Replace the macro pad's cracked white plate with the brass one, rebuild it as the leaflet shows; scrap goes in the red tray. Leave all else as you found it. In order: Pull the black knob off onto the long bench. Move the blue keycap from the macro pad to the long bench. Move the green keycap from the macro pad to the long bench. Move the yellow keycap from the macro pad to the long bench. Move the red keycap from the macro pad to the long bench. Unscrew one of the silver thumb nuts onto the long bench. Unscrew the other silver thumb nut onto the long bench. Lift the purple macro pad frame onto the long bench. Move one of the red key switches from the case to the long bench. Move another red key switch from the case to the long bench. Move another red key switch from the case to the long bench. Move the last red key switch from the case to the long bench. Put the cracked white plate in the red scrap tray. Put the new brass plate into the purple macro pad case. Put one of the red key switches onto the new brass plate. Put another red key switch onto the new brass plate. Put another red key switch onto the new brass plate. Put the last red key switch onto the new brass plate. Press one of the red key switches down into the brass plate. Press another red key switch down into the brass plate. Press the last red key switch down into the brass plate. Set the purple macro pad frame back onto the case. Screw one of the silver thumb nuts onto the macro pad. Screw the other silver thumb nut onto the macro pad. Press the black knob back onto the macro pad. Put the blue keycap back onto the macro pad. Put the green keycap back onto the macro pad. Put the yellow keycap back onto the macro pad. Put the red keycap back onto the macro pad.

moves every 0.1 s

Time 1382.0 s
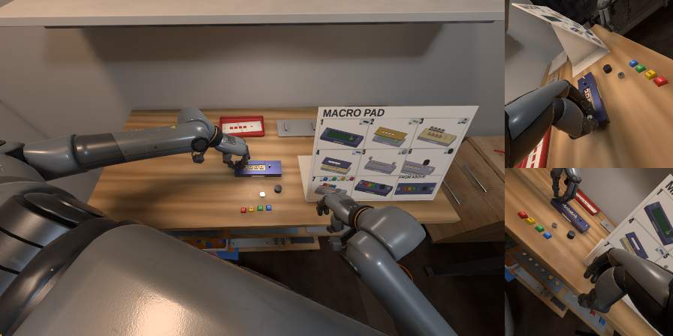C556 R554636304500600501478499597031t517523623i526571625m506571625r487540567e598605203 L487639350496600501401496486007t519466623i524442624m506443625r487458558e392570300 E522556

L500500501500506500500m500505498
L500500500500507500500
L500500500500507500500i500503499
L500500501500509500500
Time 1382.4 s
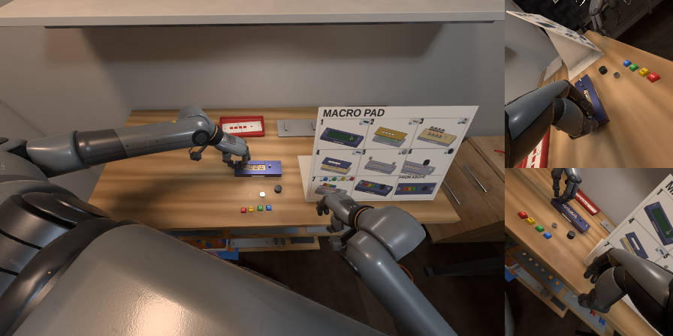C556 R554636304500600501478499597031t517523623i526571625m506571625r487540567e598605203 L487639349496600502400496495006t518466624i524443624m506443625r486457557e392570301 E522556

L499500501500514500500t496495498i500501499m500503498
L500500501500518500500t496494498m500504498
L500500500499519501500t496493498i500502499m500505498
L500500500500519501500
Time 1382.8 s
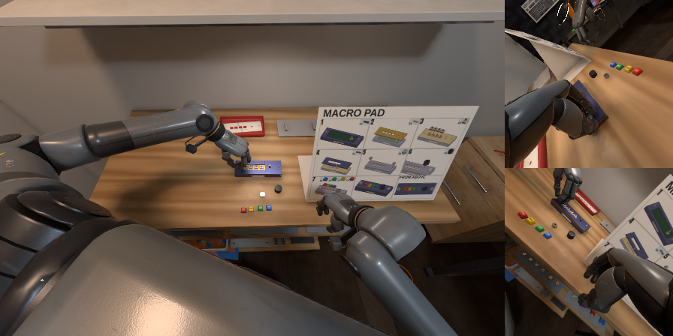C556 R554636304500600501478499597031t517523623i526571625m506571625r487540567e598605203 L486639349496600503402496522007t517466623i524443624m506442624r486457557e395571305 E522556

L500500500500519500500t497492497
L500500500500517500500
L500500500499514500500t499495499i500501500m500503499
L500499499499509500500t499495499
